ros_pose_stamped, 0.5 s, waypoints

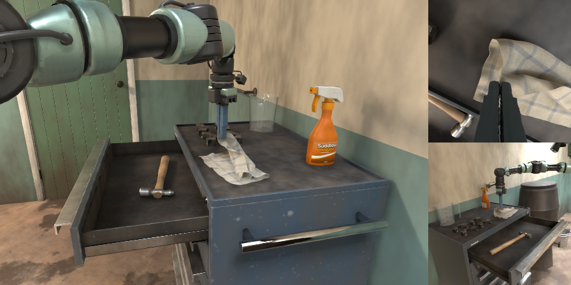R 425 469 186, 2 3 -100, 42 -91 -2, 2. Camera 205 -278 405, 24 92 -30, 97 -25 2
pose: {position: {x: 0.4251, y: 0.4693, z: 0.1863}, orientation: {x: -0.977, y: -0.214, z: -0.014, w: 0.013}}
gripper: {position: 0.0019}

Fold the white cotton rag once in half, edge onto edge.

pose: {position: {x: 0.4111, y: 0.4726, z: 0.1704}, orientation: {x: -0.985, y: -0.171, z: -0.005, w: 0.005}}
gripper: {position: 0.0000}
